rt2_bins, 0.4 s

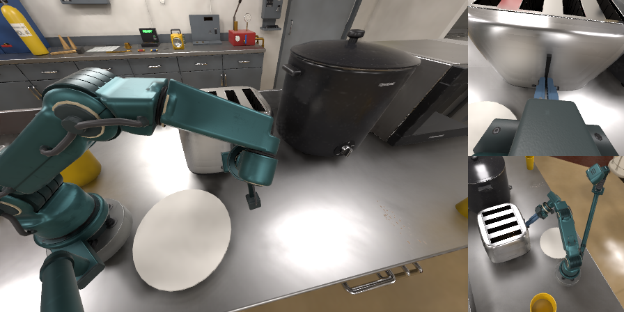R 331 -176 1001, 55 54 -64, 70 -71 0, 4. Camera 68 -354 1310, 59 40 -70, 56 -83 0

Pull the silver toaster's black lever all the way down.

0 113 113 153 128 128 128 97
